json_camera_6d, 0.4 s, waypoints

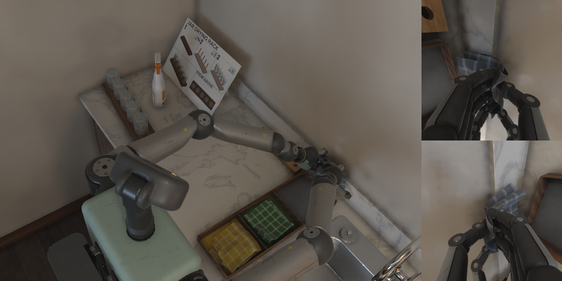R 490 127 1601, 46 -10 88, -54 76 37, 0, tips 0 -11 146, 23 1 146, 0 7 148, -23 -3 145. L 446 85 1644, 72 19 67, 54 -76 -36, 1, tips 0 17 145, 23 0 145, 0 -2 147, -23 3 146. Base. Camera 2320, 8 -64 -76
{"right": {"position": [0.490, 0.127, 1.601], "rotation": [0.705, 0.645, -0.294, -0.540, 0.758, 0.366], "gripper": 0.000, "thumb": [0.000, -0.011, 0.146], "index": [0.023, 0.001, 0.146], "middle": [0.000, 0.007, 0.148], "ring": [-0.023, -0.003, 0.145]}, "left": {"position": [0.446, 0.085, 1.644], "rotation": [-0.434, -0.622, 0.652, 0.540, -0.759, -0.364], "gripper": 0.001, "thumb": [0.000, 0.017, 0.145], "index": [0.023, 0.000, 0.145], "middle": [0.000, -0.002, 0.147], "ring": [-0.023, 0.003, 0.146]}, "base": [0.000, 0.000, 0.000]}

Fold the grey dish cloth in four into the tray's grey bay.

{"right": {"position": [0.489, 0.129, 1.604], "rotation": [0.705, 0.645, -0.294, -0.540, 0.757, 0.367], "gripper": 0.000, "thumb": [0.000, -0.002, 0.142], "index": [0.023, -0.001, 0.145], "middle": [0.000, -0.002, 0.145], "ring": [-0.023, -0.004, 0.145]}, "left": {"position": [0.445, 0.089, 1.648], "rotation": [-0.435, -0.621, 0.652, 0.539, -0.760, -0.364], "gripper": 0.000, "thumb": [0.000, 0.010, 0.143], "index": [0.023, 0.000, 0.145], "middle": [0.000, 0.003, 0.144], "ring": [-0.023, 0.003, 0.145]}, "base": [0.000, 0.000, 0.000]}
